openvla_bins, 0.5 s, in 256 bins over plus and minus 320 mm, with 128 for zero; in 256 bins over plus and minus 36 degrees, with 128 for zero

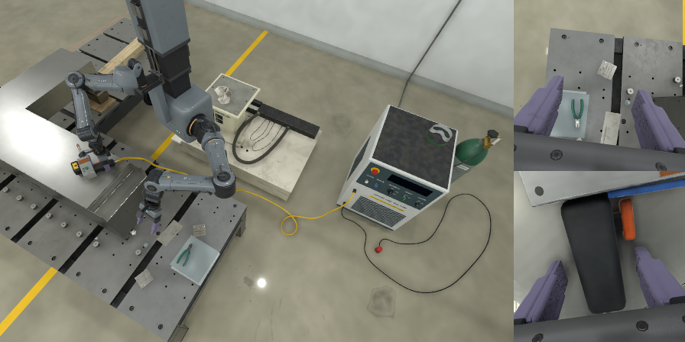R -931 -40 1708, -17 57 80, -54 -73 41, 75. L -517 259 1303, -35 82 45, -84 -48 24, 76. Base. Camera 1944, 6 -52 -85

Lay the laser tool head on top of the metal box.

128 128 128 128 128 128 22 128 128 128 128 128 128 205 128 128 128
